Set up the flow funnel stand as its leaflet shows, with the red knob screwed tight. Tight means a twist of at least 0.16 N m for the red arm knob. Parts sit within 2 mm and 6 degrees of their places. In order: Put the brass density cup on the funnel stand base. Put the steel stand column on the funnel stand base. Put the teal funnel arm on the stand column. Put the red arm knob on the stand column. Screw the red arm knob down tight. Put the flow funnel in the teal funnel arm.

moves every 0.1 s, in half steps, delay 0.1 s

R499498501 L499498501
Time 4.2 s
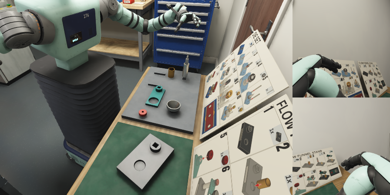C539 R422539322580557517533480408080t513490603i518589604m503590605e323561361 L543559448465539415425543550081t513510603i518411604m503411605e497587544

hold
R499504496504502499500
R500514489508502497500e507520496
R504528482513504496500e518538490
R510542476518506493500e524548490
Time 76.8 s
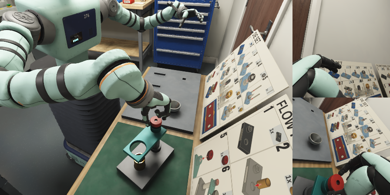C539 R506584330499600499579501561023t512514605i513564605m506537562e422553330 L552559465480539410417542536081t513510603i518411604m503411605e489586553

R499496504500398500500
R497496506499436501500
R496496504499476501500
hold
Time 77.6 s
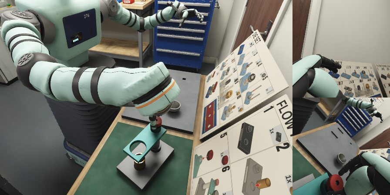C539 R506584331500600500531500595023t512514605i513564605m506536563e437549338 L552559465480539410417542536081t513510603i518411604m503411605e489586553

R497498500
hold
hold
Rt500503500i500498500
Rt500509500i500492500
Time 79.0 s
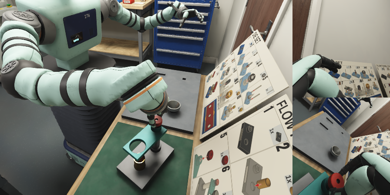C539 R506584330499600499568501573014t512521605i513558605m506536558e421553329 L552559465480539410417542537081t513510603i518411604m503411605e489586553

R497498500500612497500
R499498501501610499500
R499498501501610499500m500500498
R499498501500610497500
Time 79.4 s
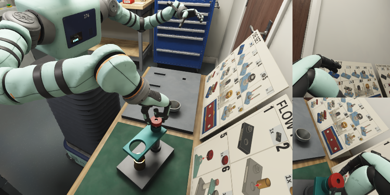C539 R506584330498600500600502499013t512521604i513559605m506536555e410547325 L552559465480539410417542536081t513510603i518411604m503411605e489586553

R497498500499610499500
R499498499499612499500t503510498m500501499
R499498499499612499500
R497498500499610501500
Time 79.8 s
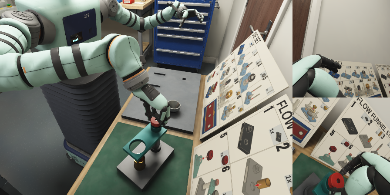C539 R506584330500600501566501425014t512521604i513558605m506537554e419542328 L552559465480539410417542536081t513510603i518411604m503411605e489586553

R497498500499610501500
R499498499497604500500
R499496499496564501500
R497496500497524503500
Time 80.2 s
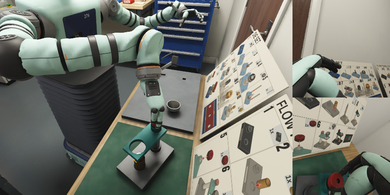C539 R506584330501600500496500400014t513521604i513558605m506537553e434537336 L552559465480539410417542536081t513510603i518411604m503411605e489586553

hold
hold
R497496500t501508498i501492498m500500499
R499494499500492500500t500503500i500497500m500500499
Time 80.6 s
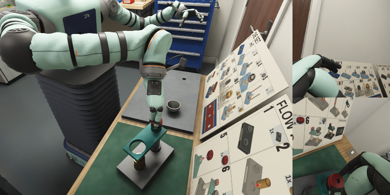C539 R506584330500600500491500400014t513521604i513558605m506537553e435536337 L552559465480539410417542536081t513510603i518411604m503411605e489586553

R499496499501452499500t500499500i500501500m500500501
R497498500501412499500t500499500i500501500m500500501
R494498500501394499500t499498500i500502500e422532459
R496498499501390499500t499498500i500502500
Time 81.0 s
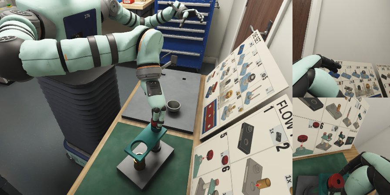C539 R506584330499600500535501406017t513519605i512560606m506537554e423541330 L552559465480539410417542536081t513510603i518411604m503411605e489586553

R497496500500390497500t499496500i500504500m500500501
R499496499500390497500t500496500m500499504
R499496499501390499500t500497500i500502500m500500505
R499498499501390499500m500500505
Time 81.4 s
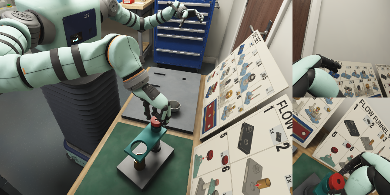C539 R506584330499600500593501463023t512515605i512564606m506537556e411546326 L552559465480539410417542536081t513510603i518411604m503411605e489586553

R499496499501390499500m500500505
R497496500501390499500
R497498500503390497500
R499498501501390499500
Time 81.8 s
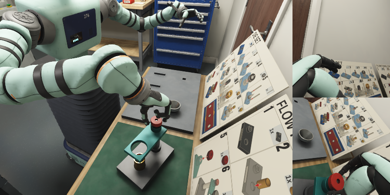C539 R505584330499600499590501543023t512514605i512564606m506537561e416552328 L552559465480539410417542536081t513510603i518411604m503411605e489586553

R499496501501390499500
R499496504500398500500
R499496504500436500500
R497496503499478501500
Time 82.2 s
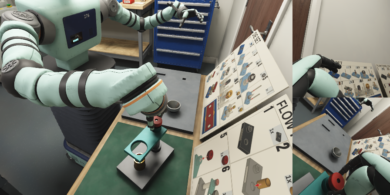C539 R506584330501600500535499594023t512514605i512564606m506537562e435550337 L552559465480539410417542536081t513510603i518411604m503411605e489586553

R494496503499496501500
hold
Rt500504500i500496500
R497498500t500509500i500490500
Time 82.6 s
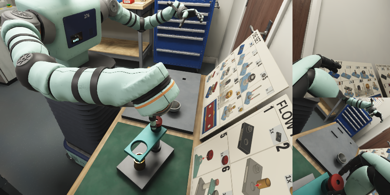C539 R506584330500600500531500595023t512514605i512564606m506537562e436549337 L551559465480539410417542536081t513510603i518411604m503411605e489586553

R497498500499508501500t500503500i500496500
R497498500499546501500t501507499i501493499
R497498503500588500500t501510497i502490497m500500497
R494498500501606499500t502512497i502489497
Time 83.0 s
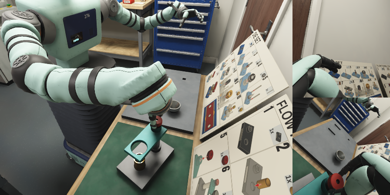C539 R506584330499600499553502585016t512519605i513559606m506537562e426552332 L552559465480539410417542536081t513510603i518411604m503411605e489586553

R494496500501610499500t501512497i501489497
R497496500500610497500t503512498m500500497
R499498501500610497500
R499496504500610497500i501490498m500500497
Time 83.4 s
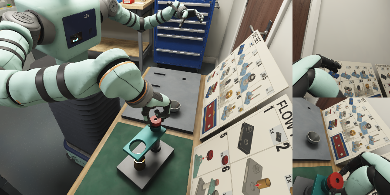C539 R506584330499600499598502519014t511520604i513558605m506537558e411548326 L551559465480539410417542537081t513510603i518411604m503411605e489586553

R499496504501610499500
R499498501501610499500m500500497
R500498500499610499500
R500498500497612500500
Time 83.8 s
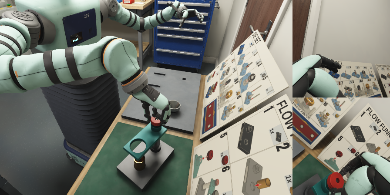C539 R506584330499600501580501440014t512520604i513558605m506537555e416543327 L552559465480539410417542536081t513510603i518411604m503411605e489586553

R499498501497612500500
R499498501497612500500m500501499
R497496500497602503500
R499496499497564503500
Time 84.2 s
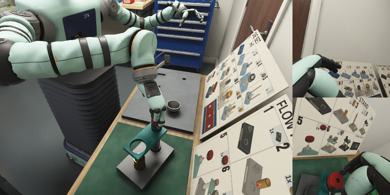C539 R506584330500600501510501401014t511520604i513558605m506537553e432537335 L552559465480539410417542536081t513510603i518411604m503411605e489586553

R499496499497524500500
hold
Rt504509498i501491498
Rt504506499i501494499
